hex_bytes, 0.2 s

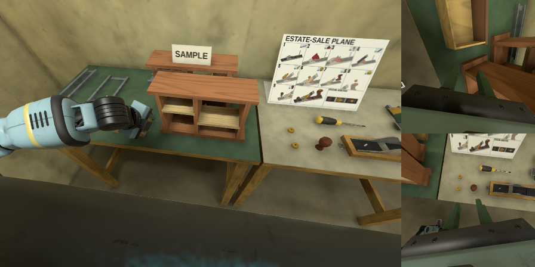R 449 238 230, 0 87 49, 98 -10 18, 36. L -194 447 390, 11 82 57, 46 -55 70, 40. Base. Head 8 53. Camera 542, 0 79 61, 100 0 0

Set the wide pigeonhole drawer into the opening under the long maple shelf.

800800800800800800AD2A3F871866A698F47C5A25800800800800800
